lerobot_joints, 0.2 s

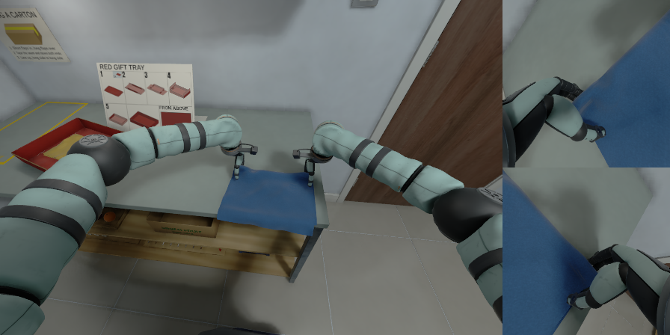R joints 78 33 -63 64 89 -89 73, 620 -113 802, -37 0 -93, 93 0 -37, 44, tips 12 11 105, 18 67 106, 4 68 105. L joints 88 39 -84 65 100 -75 70, 622 131 802, -37 0 -93, -93 0 37, 44, tips 13 -11 105, 18 -68 105, 3 -68 105. Torso joints 195. Base. Head 8 36. Camera 178 12 1314, 68 11 -73, 14 -99 -3
{"right_j1.pos": 78.1, "right_j2.pos": 33.3, "right_j3.pos": -63.4, "right_j4.pos": 64.5, "right_j5.pos": 89.1, "right_j6.pos": -89.5, "right_j7.pos": 72.9, "right_grip.pos": 55, "right_thumb_x.pos": 12.3, "right_thumb_y.pos": 10.7, "right_thumb_z.pos": 104.7, "right_index_x.pos": 17.7, "right_index_y.pos": 67.0, "right_index_z.pos": 105.7, "right_middle_x.pos": 3.8, "right_middle_y.pos": 67.6, "right_middle_z.pos": 105.4, "left_j1.pos": 87.7, "left_j2.pos": 38.6, "left_j3.pos": -83.8, "left_j4.pos": 65.2, "left_j5.pos": 99.9, "left_j6.pos": -75.3, "left_j7.pos": 70.3, "left_grip.pos": 55, "left_thumb_x.pos": 12.5, "left_thumb_y.pos": -10.6, "left_thumb_z.pos": 104.6, "left_index_x.pos": 17.7, "left_index_y.pos": -67.8, "left_index_z.pos": 105.2, "left_middle_x.pos": 3.4, "left_middle_y.pos": -67.5, "left_middle_z.pos": 105.1, "t1.pos": 195.1, "forward.pos": 0.0, "left.pos": 0.0, "turn_left.pos": 0.0, "pan.pos": 7.9, "tilt.pos": 36.1}

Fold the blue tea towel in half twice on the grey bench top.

{"right_j1.pos": 78.3, "right_j2.pos": 33.1, "right_j3.pos": -63.3, "right_j4.pos": 64.0, "right_j5.pos": 89.3, "right_j6.pos": -89.6, "right_j7.pos": 72.7, "right_grip.pos": 55, "right_thumb_x.pos": 12.3, "right_thumb_y.pos": 10.9, "right_thumb_z.pos": 104.7, "right_index_x.pos": 17.7, "right_index_y.pos": 68.9, "right_index_z.pos": 105.7, "right_middle_x.pos": 3.8, "right_middle_y.pos": 67.7, "right_middle_z.pos": 105.4, "left_j1.pos": 87.9, "left_j2.pos": 38.6, "left_j3.pos": -83.7, "left_j4.pos": 64.9, "left_j5.pos": 100.1, "left_j6.pos": -75.5, "left_j7.pos": 70.1, "left_grip.pos": 56, "left_thumb_x.pos": 12.7, "left_thumb_y.pos": -10.5, "left_thumb_z.pos": 104.6, "left_index_x.pos": 17.7, "left_index_y.pos": -67.6, "left_index_z.pos": 105.3, "left_middle_x.pos": 3.5, "left_middle_y.pos": -68.0, "left_middle_z.pos": 104.9, "t1.pos": 195.0, "forward.pos": -0.1, "left.pos": -0.1, "turn_left.pos": 0.0, "pan.pos": 7.9, "tilt.pos": 36.1}
